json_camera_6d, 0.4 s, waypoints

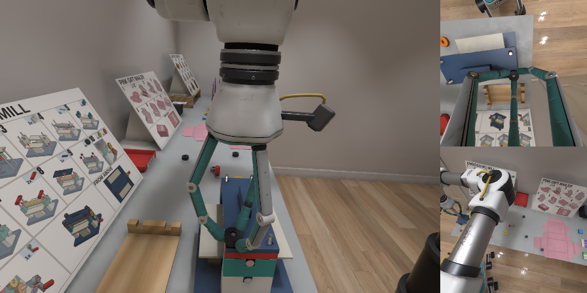R 19 120 308, -5 93 38, -58 28 -76, 19, tips 0 -15 199, 15 6 199, -14 9 199. Base. Camera 364, 5 -92 -38
{"arm": {"position": [0.019, 0.120, 0.308], "rotation": [0.813, 0.255, -0.524, -0.581, 0.280, -0.765], "gripper": 0.019, "thumb": [0.000, -0.015, 0.199], "index": [0.015, 0.006, 0.199], "middle": [-0.014, 0.009, 0.199]}, "base": [0.000, 0.000, 0.000]}

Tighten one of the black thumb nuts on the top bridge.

{"arm": {"position": [0.019, 0.121, 0.308], "rotation": [-0.009, 0.379, -0.925, -0.999, -0.049, -0.011], "gripper": 0.004, "thumb": [0.000, 0.004, 0.192], "index": [-0.014, -0.005, 0.188], "middle": [0.011, -0.007, 0.188]}, "base": [0.000, 0.000, 0.000]}
